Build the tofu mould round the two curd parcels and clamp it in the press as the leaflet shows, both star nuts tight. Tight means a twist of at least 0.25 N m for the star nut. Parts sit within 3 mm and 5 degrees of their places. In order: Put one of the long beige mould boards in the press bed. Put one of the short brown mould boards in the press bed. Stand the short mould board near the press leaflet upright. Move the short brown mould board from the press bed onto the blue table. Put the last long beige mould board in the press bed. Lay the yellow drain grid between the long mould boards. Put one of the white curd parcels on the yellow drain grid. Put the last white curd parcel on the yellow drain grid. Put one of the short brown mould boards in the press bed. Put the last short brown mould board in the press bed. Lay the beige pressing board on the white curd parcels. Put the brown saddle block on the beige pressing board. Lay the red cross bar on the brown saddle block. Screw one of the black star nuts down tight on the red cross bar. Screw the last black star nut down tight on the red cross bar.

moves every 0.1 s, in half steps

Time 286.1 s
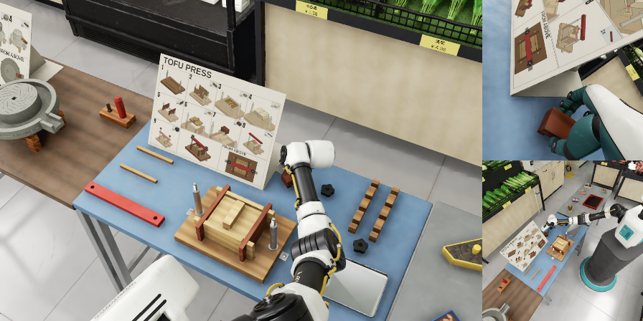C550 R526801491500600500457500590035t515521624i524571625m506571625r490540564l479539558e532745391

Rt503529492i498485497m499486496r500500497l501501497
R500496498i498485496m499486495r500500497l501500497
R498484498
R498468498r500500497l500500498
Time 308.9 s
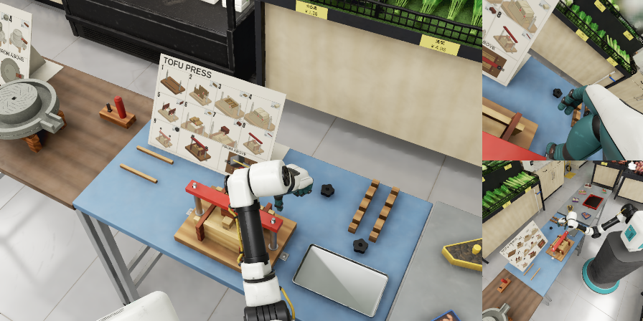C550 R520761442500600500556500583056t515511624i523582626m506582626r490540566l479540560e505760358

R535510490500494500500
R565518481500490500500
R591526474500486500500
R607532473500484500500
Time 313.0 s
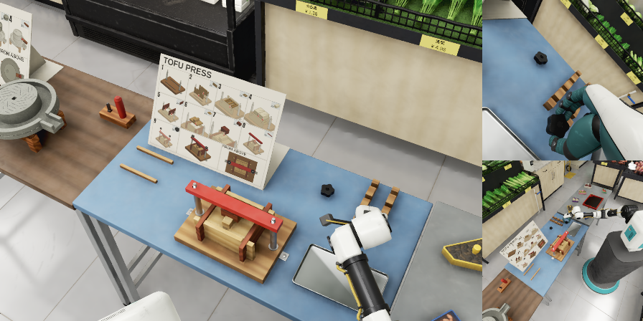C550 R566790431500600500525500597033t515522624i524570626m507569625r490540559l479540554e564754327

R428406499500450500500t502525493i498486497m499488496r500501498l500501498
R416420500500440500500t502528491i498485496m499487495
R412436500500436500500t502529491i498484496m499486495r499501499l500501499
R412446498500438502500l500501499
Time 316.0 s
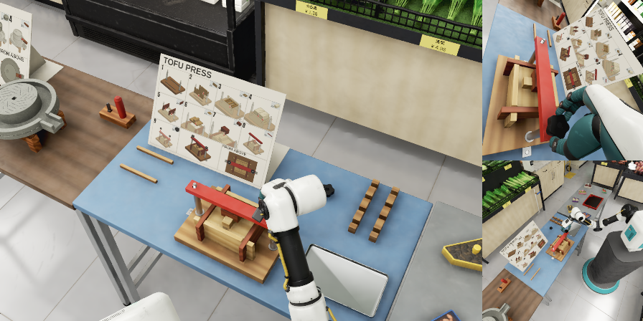C550 R510764431500600499460500592032t514521624i524569625m506568625r490543556l478542551e529764348

R496500500502536500500t505531490
R496500500
Rt506530491
Rt505528491
R498504492t502514497i499493498m500494498
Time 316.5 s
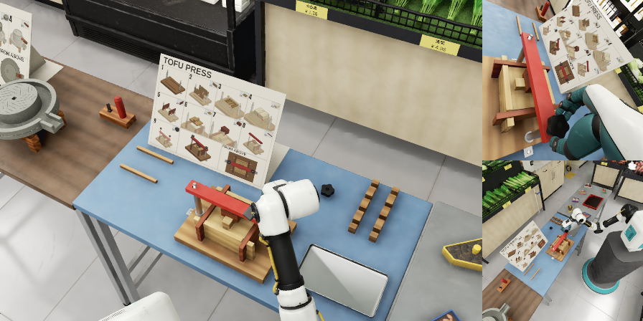C550 R510764431500600500468500595032t514521624i524569625m507568625r490543556l478542551e524766347

R501510480t500499500i500501500m500501500
R508512464t500497500i500502500m500502500
R512512449t500493501i500502500m500502500
R528510449496500498500t500488500i499505499m500505499r500499502l500499502
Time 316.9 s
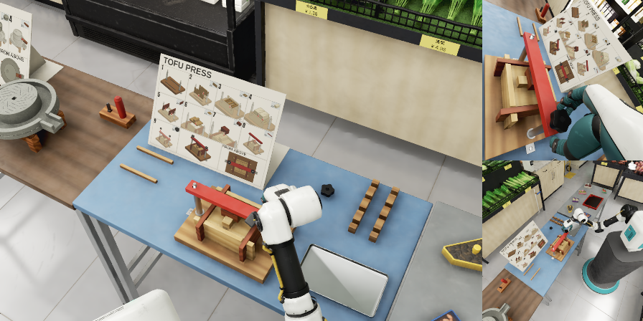C550 R511764427499600503468497595049t514520624i526583626m506584627r490543556l478542551e528767343

R546512462t501479500i498511499m500511498r500499504l500499503
R554512464t501473499i497517498m499517497r500497505l501498506
R544508456i496508500m500518497r500499506l500499504
R516504451i497497502m500512499l500500503
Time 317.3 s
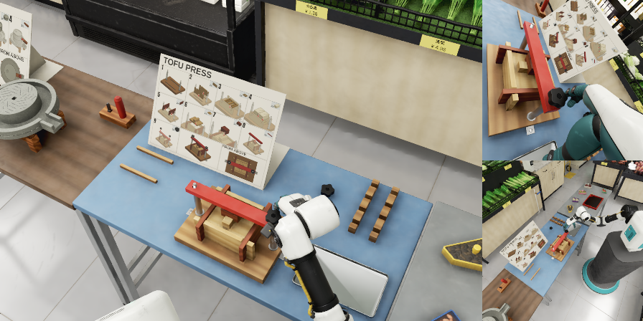C550 R520765420500600501469499595096t514492624i523617619m506605625r490540561l478540556e547763335

R486502449t501497499i499489504m500500501r500500504l500500502
R460504456i502489504m500496501r500500502
R439504469i506492503r500500502
R434502493i507501500l501500501
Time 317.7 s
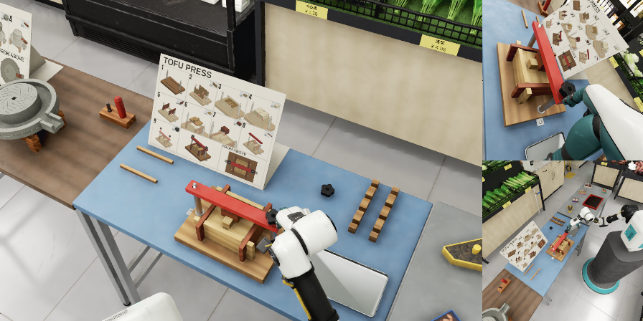C550 R516765412501600501471499596095t515490623i520599626m501600626r490540565l478540558e542768330

R439506513i504505499m504504500r500500501
R458510534m505513499
R486512549m504522498l500499501
R520512553i500503499m502525498
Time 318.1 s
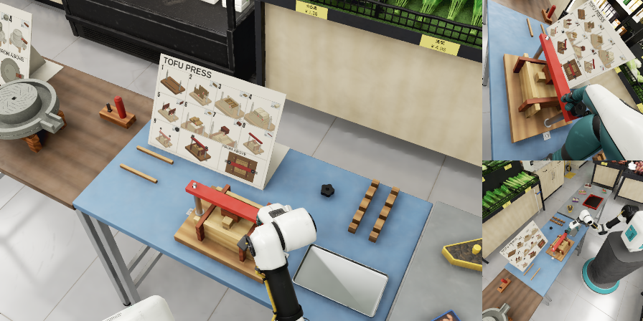C550 R507765416500600502468498595095t515489623i524602626m510596626r490540566l479540559e524771336

R546506544m500519497
R559500523
R562500501m497497501
R553502478m497492502
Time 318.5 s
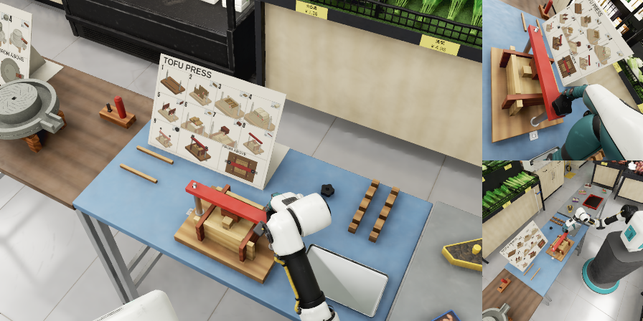C550 R517765423500600501467500595096t515490623i527613621m509614623r490540566l478539559e540765338

R534502460i495489505m497491502
R500502450i499487505
R472502451i501489504
R450502466i501493502
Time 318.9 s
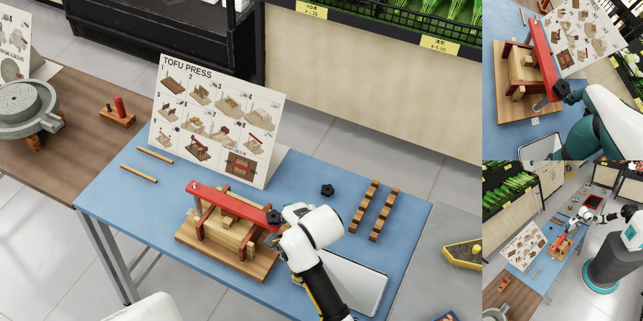C550 R520766414501600500470500595096t515490623i518599626m506605625r490540566l478539559e550763330

R437500485i503499500
R438502505i503503499
R443504523i503506499m506508499
R466510542m507518499
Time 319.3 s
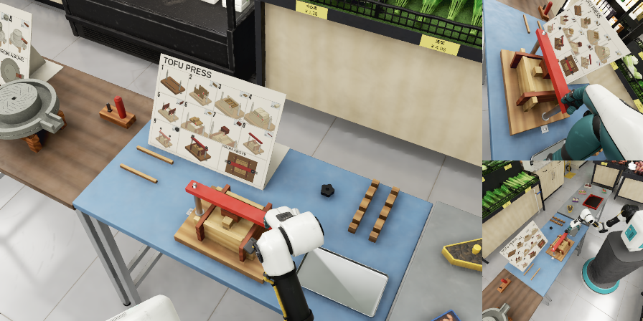C550 R510764413500600502471498596088t515489623i523601626m504584626r490540566l478539559e527771333

R497512556i501503499m505527498
R534512554m502530497
R556506537m500519495
R558500511m497504499
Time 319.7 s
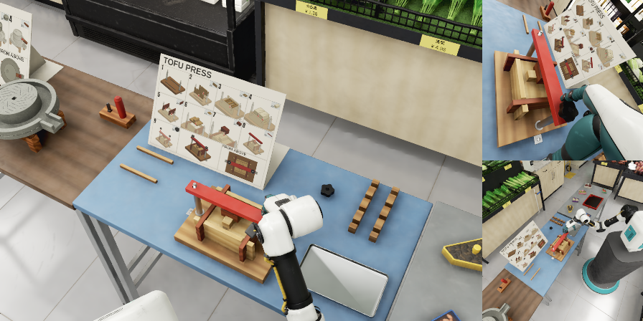C550 R513765422500600501467499595096t515489623i527605624m510613623r490540566l478539559e532768339

R555500487i496499500m497494501
R540500466i495494502m496490503
R514502451i498490504m498492502
R482502449i501491503m499496501
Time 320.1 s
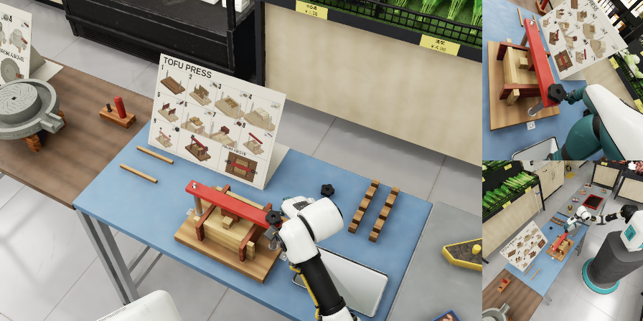C550 R521765419501600501469500595096t515490623i520608623m507607625r490540566l478539559e550762333

R456500456i503495502
R439500475i506498501
R434500497i506504499m501500500
R441500517i504504499
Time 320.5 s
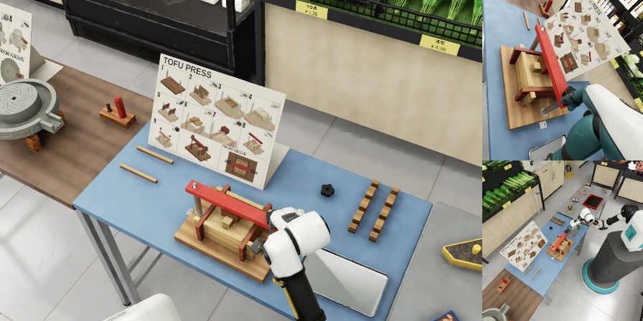C550 R513765412500600501471499596091t515489623i523599626m502591626r490540566l478539559e534770332

R456504536i501504499m505516499
R488506549i500505498m503522498
R522506551m500523498
R546504538m499513497
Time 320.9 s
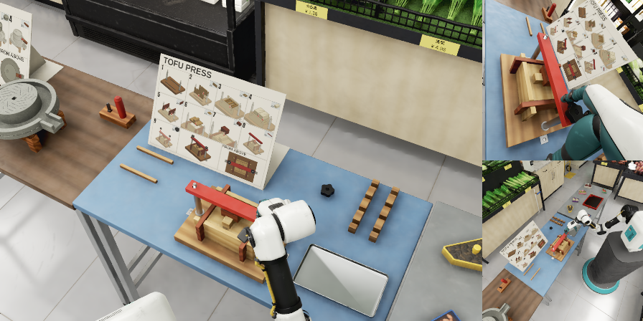C550 R507765418500600500468500595096t515489623i524602626m510606625r490540566l478539559e525770339

R561502521m498503499
R562502499i498503499m498494501
R555502479i495498501m498492502
R530502457i496494502
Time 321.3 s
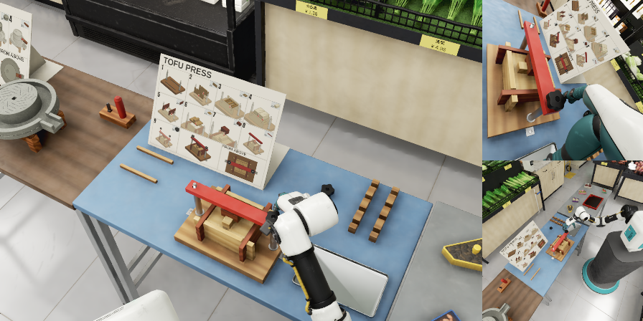C550 R519765423500600500468500595096t515490623i525610623m507609624r490540566l478539559e546763336

R499502446i499493502
R468500448i501493502m500498500
R444500459i503495502m500499500
R433500481i505500501
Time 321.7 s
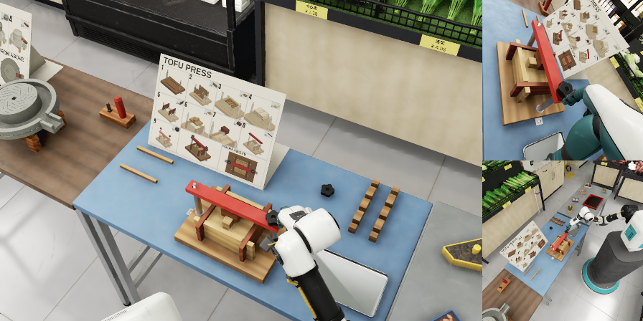C550 R517765412501600501470500595096t515490623i521600626m504602625r490540566l478539559e545766330

R436500505i503502500
R449504528i502502499m503509499
R470506547i501502499m503516498
R495506560m501520498
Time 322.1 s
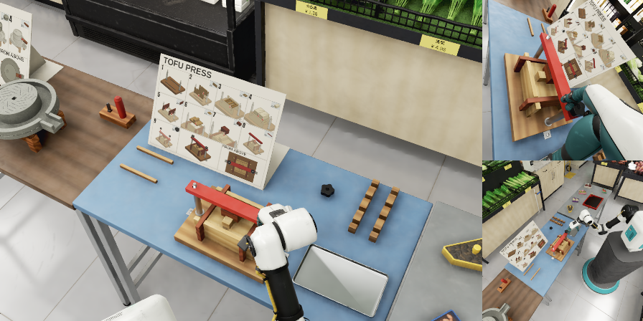C550 R507765415500600501468499595093t515489623i524600626m509594626r490540566l478539559e523771336

R515504567i500504499m499519498
R521502567m496518498
R511500557m498501500
R500498538m498494501
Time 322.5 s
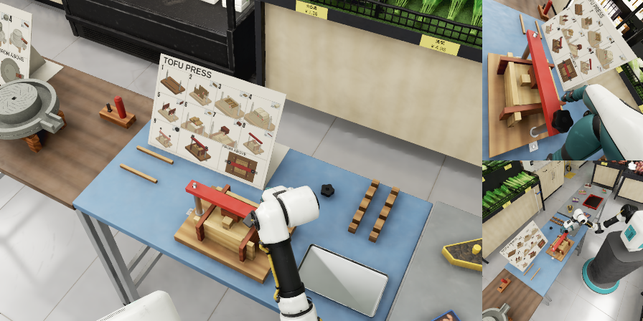C550 R510765428500600500468500595096t515489623i524604625m507613624r490540566l478539559e524767345

R497498516m499492501
Rm500495501
hold
Rm500499500
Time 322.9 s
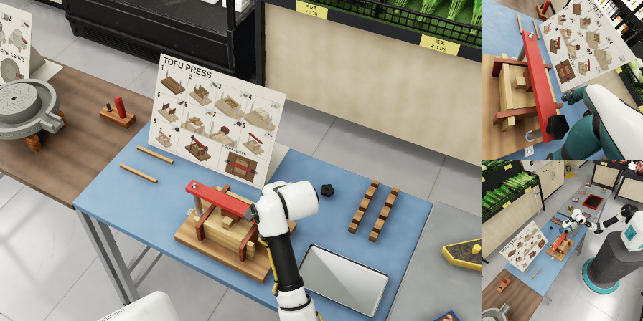C550 R510765431500600500468500595096t515490623i524604625m506605625r490540566l478539559e524766347

Rm500499500
Rt500511501i500493500m500493500
Rt500516501i500488500m500488500
Rt500515501i500488500m500488500
Rt500512500i500489500m500488500
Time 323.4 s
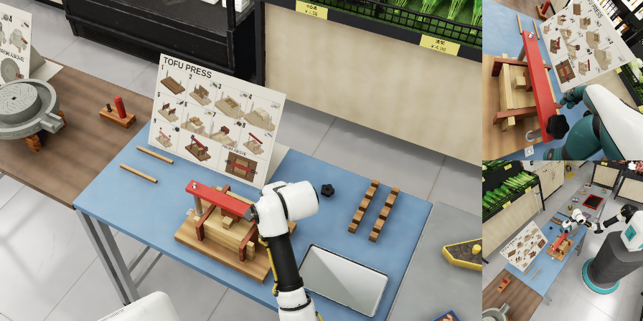C550 R510765431500600500468500595075t515503624i524593625m506594625r490540566l478539559e523766347

Rt500513500i500487500m500488500
Rt500514500i500488500m500488500
Rt500512500i500488500m500488500
Rt500510500i500488500m500488500
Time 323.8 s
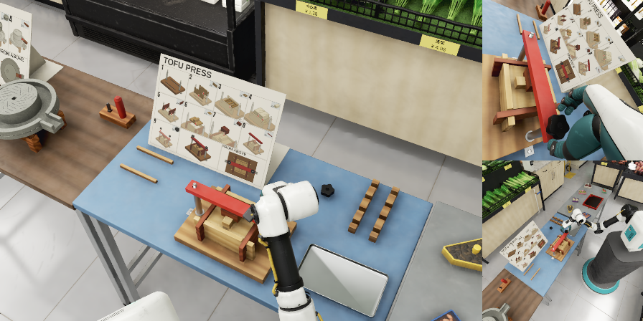C550 R510765431500600500468500595046t515518625i524578625m506580625r490540566l478539559e523766347

Rt500509500i500488500m500488500
Rt500496500i500489500m500488500
Rt500507498i500498499m500499499
R498502500t502522494i499492497m500495497r500500497l501501498
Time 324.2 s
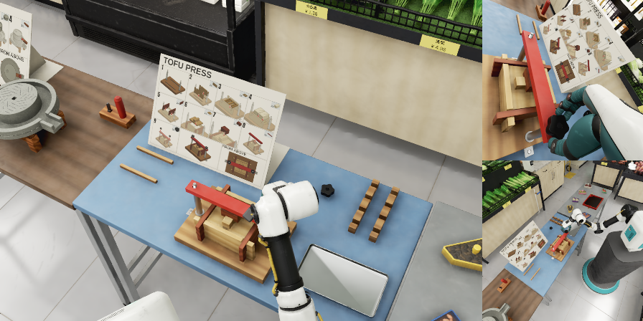C550 R510765431500600500469500595035t515519625i524570626m506569626r490540566l478539559e523766347

Rt503536487i498487495m499491494
Rt504536487i498485495m499488495r500500497l501501497
R498498500500506500500t504536487i498481495m499485495r500500497
R496498502500534500500l500500498
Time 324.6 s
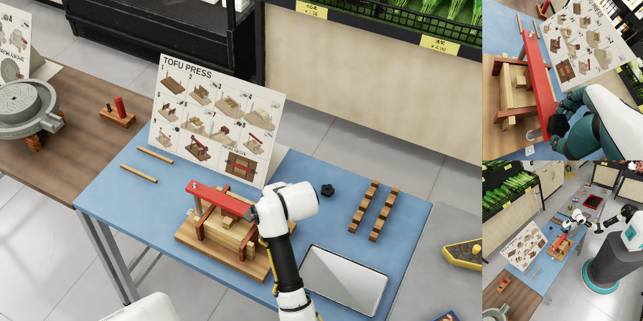C550 R510765430500600500470500595032t514523624i524570625m506569624r490540562l479540556e523766346

R496498502500562500500r500500497l500500498
R498498500500576500500t507536487m500486495r500500497l500500498
R500500500500574498500
R500498500500558498500t515536487i496484495m500484494r500501497l500501498
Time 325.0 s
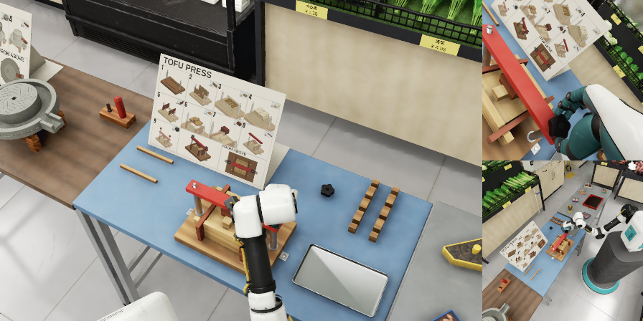C550 R510765430499600500515500599030t505523623i526567625m507570625r490540559l479540554e506768346

R500498500500540498500t518536487m499484494l500501498
R500500498500482500500t521536487l500501498
R500500498
Rt522537486r500501499l500501499
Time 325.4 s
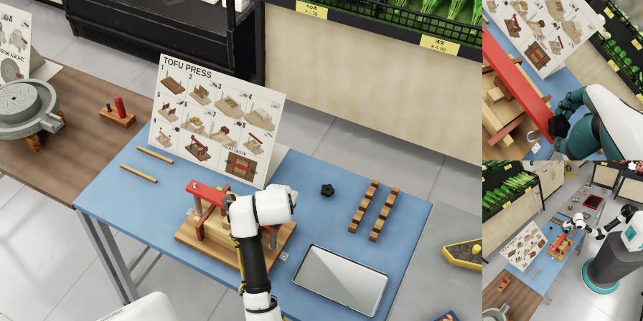C550 R510765430500600500515500599031t508523624i526568625m507570625r490541557l478541552e506768346

Rt518537486i495482494
hold
Rt510520495i498491497m499492497
Rt500501500i501500500m500499500r500499500
R498500500500504500500t500498500i501502500m500502500l500499500
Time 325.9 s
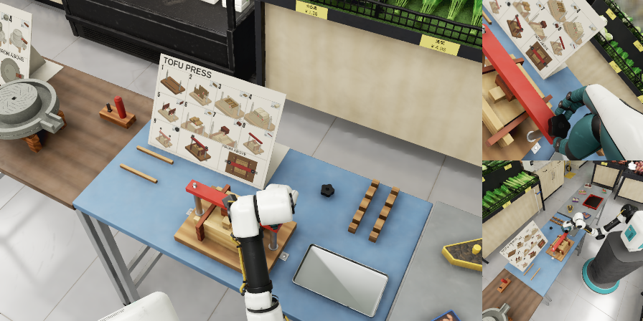C550 R510765430499600500515500599032t508522624i525569625m506570625r490542556l478542551e506768346

Rt501496500i500504500m500504500
Rt503490500i500510500m500511500r500499502l500499501
Rt506487500i499513500m500513500r500499503l500500503
Rt506490500i499509500m500507500r499502506l501499503
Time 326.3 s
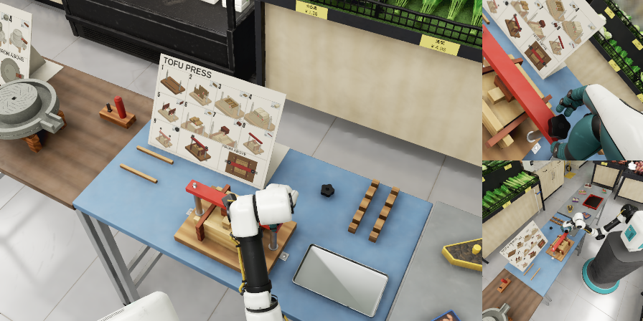C550 R510765431499600500516500599051t510513624i525578625m506580625r490540558l478541552e505768346

Rt504497500r500500506l501498506
Rt502502500i499501500
Rr500499503
R498488498r500500502l500500502
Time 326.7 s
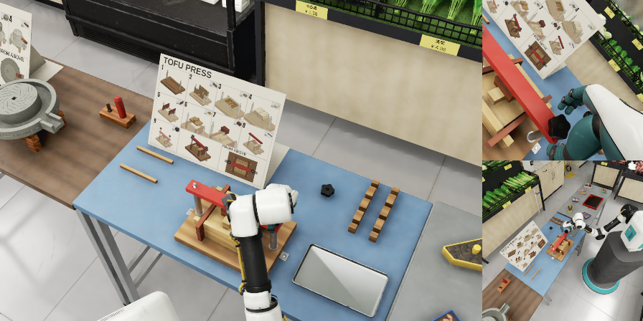C550 R510765431499600500517500599057t514511624i524582625m506582625r490540564l479539558e505768346

R498468498
R500458498r500500501
R500464498
R498476498
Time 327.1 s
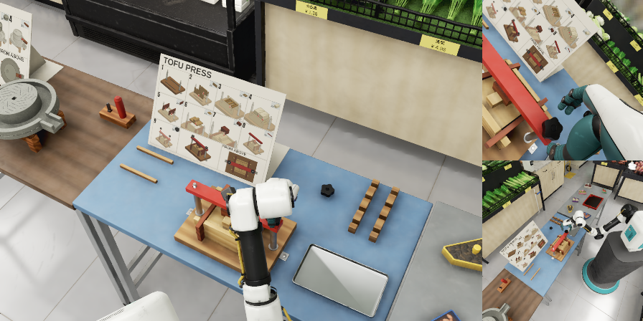C550 R510758430499600500517500599056t514511624i524582625m506582625r490540566l478539559e505765350

hold
R498498498
hold
hold
B500499504
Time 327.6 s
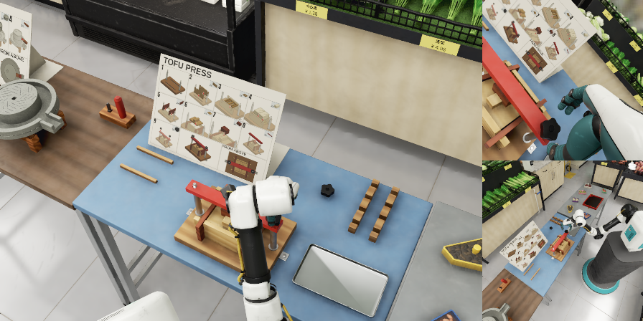C550 R510757430499600500517500599056t514511624i524582625m506582625r490540566l478539559e505765351

B499497517
B498494534
B497490549
B497488560
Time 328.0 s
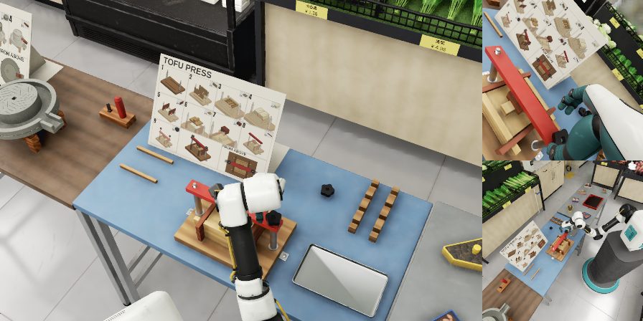C550 R500757433499600500508500600056t514511624i524582625m506582625r490540566l478539559e502765354

B496487566
B496487568
B497488562
B497490551
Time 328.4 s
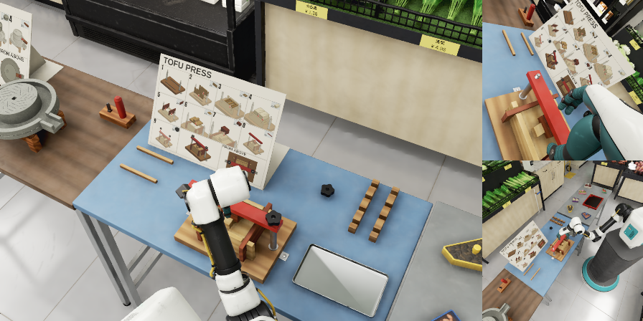C550 R479757437500600500489500599056t514511624i524582625m506582625r490540566l478539559e495765359

B498493537
B499496520
hold
hold
